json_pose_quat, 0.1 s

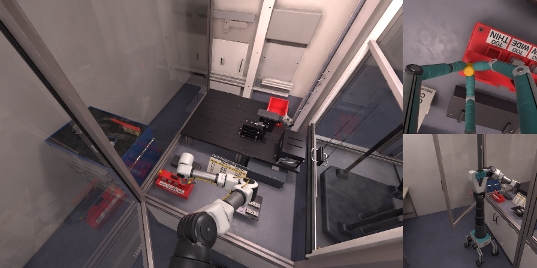R 163 -596 150, 0 0 -100, 92 -39 0, 12, tips 0 -13 199, 10 6 198, -10 7 199. Base. Head -80 49. Camera -15 -88 1293, 11 -64 -76, -99 -17 0
{"arm": {"position": [0.163, -0.596, 0.150], "rotation": [0.000, 0.834, 0.552, 0.000], "gripper": 0.012, "thumb": [0.000, -0.013, 0.199], "index": [0.010, 0.006, 0.198], "middle": [-0.010, 0.007, 0.199]}, "base": [0.000, 0.000, 0.000], "head": [-1.399, 0.852]}

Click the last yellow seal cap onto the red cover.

{"arm": {"position": [0.164, -0.596, 0.150], "gripper": 0.000, "thumb": [0.000, -0.004, 0.196], "index": [-0.001, -0.001, 0.194], "middle": [0.002, -0.002, 0.194]}, "head": [-1.397, 0.852]}
